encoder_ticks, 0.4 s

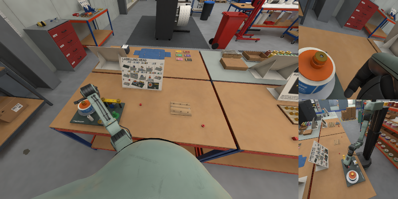R joints -47 32 91 -5 -86 7, 540 503 112, 1 0 -100, 77 64 1, 16, tips 21 31 149, 21 78 150, 8 54 78, -14 50 70. Torso joints 656. Base. Head 7 52. Camera 104 9 769, 61 8 -79, 12 -99 0
1509,2414,3081,1993,1070,2123,16,21,31,149,21,78,150,8,54,78,-14,50,70,656,0,0,2048,2129,2639

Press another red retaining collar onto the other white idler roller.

1511,2422,3092,1994,1051,2120,17,20,30,149,20,81,150,8,52,87,-14,49,79,656,0,0,2048,2129,2639
